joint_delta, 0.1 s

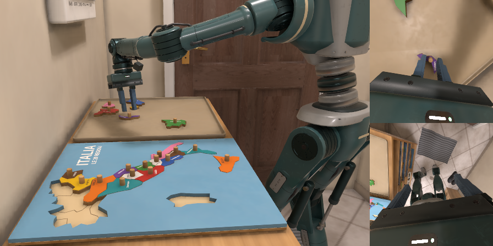R joints 95 34 -61 119 -69 115 -90, 331 -120 331, 0 0 -100, 0 -100 0, 110. L joints 52 63 -55 70 -105 99 1, 428 506 50, -24 1 -97, 3 100 0, 27. Torso joints 447. Base. Camera -607 1014 375, 77 -55 -32, -59 -81 0

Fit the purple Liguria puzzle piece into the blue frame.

L496496499494498493497500 B500500500
